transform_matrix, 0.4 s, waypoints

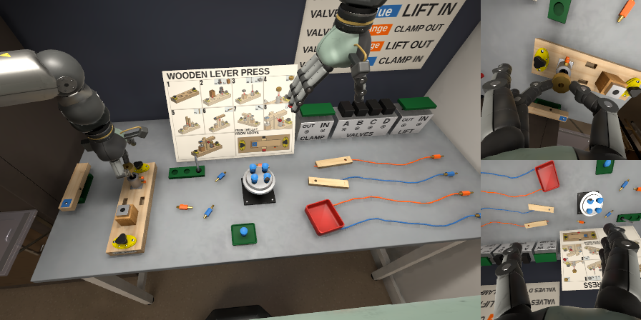R 535 -232 341, 0 0 -100, 0 100 0, 126, tips 0 -75 145, 23 74 147, 0 74 147, -23 74 147. L 555 281 124, 9 2 -100, -97 -21 -9, 24, tips 0 22 143, 23 -82 144, 0 -20 145, -23 -79 145. Base. Camera 131 -6 661, 61 -6 -79, -9 -100 0
right matrix: -1.000 0.000 -0.002 0.535 0.000 1.000 0.000 -0.232 0.002 0.000 -1.000 0.341; gripper: 0.126; thumb: 0.000 -0.075 0.145; index: 0.023 0.074 0.147; middle: 0.000 0.074 0.147; ring: -0.023 0.074 0.147
left matrix: 0.207 -0.974 0.089 0.555 -0.978 -0.206 0.020 0.281 -0.001 -0.091 -0.996 0.124; gripper: 0.024; thumb: 0.000 0.022 0.143; index: 0.023 -0.082 0.144; middle: 0.000 -0.020 0.145; ring: -0.023 -0.079 0.145
base: 0.000 0.000 0.000

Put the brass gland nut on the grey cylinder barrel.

right matrix: -1.000 0.000 -0.001 0.536 0.000 1.000 0.000 -0.233 0.001 0.000 -1.000 0.341
left matrix: 0.207 -0.974 0.089 0.553 -0.978 -0.206 0.019 0.282 0.000 -0.091 -0.996 0.102; gripper: 0.009; thumb: 0.000 -0.002 0.134; middle: 0.000 0.016 0.127; ring: -0.023 -0.080 0.144
